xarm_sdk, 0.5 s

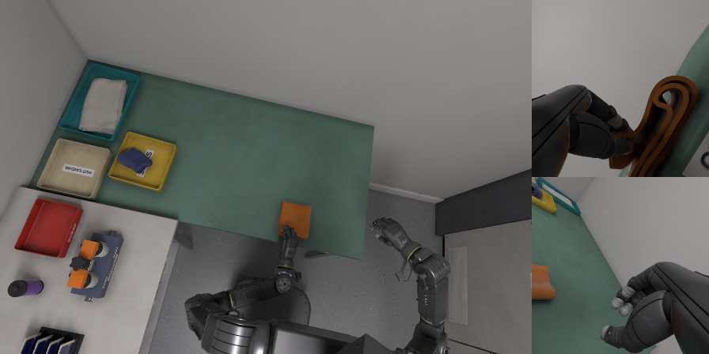R 447 -183 242, 25 24 -94, 67 66 34, 21, tips 13 22 105, 17 56 105, 4 56 105, -11 56 102, -23 58 92. L 415 75 40, 76 25 -60, -65 24 -73, 0, tips 10 -34 105, 19 -46 106, 3 -48 105, -11 -46 103, -24 -47 93. Base. Camera 217 255 1213, 32 -4 -95, 21 -97 11
right.set_servo_cartesian([447.3, -183.0, 241.8, 159.9, 0.3, 134.6])
right.set_gripper_position(218)
right.move_thumb(12.8, 22.5, 104.6)
right.move_index(17.4, 55.7, 105.3)
right.move_middle(3.7, 55.8, 105.0)
right.move_ring(-10.8, 56.4, 102.3)
right.move_little(-23.3, 57.6, 91.7)
left.set_servo_cartesian([415.1, 74.9, 39.9, -129.4, 20.1, -87.7])
left.set_gripper_position(4)
left.move_thumb(10.3, -33.9, 105.5)
left.move_index(18.7, -45.7, 106.0)
left.move_middle(3.2, -48.1, 105.5)
left.move_ring(-11.3, -45.7, 102.7)
left.move_little(-24.5, -46.5, 92.6)
base.move(0.0, 0.0, 0.0)

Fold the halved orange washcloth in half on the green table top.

right.set_servo_cartesian([447.3, -183.1, 241.8, 159.9, 0.3, 134.6])
right.set_gripper_position(220)
right.move_thumb(12.9, 22.4, 104.7)
right.move_middle(3.8, 55.6, 104.9)
right.move_little(-23.2, 57.6, 91.7)
left.set_servo_cartesian([403.0, 78.9, 40.5, -129.3, 20.1, -87.7])
left.set_gripper_position(236)
left.move_thumb(12.8, -21.6, 104.0)
left.move_index(17.6, -57.7, 104.8)
left.move_middle(3.1, -56.8, 105.0)
left.move_ring(-10.6, -56.9, 101.9)
left.move_little(-22.8, -58.6, 91.3)
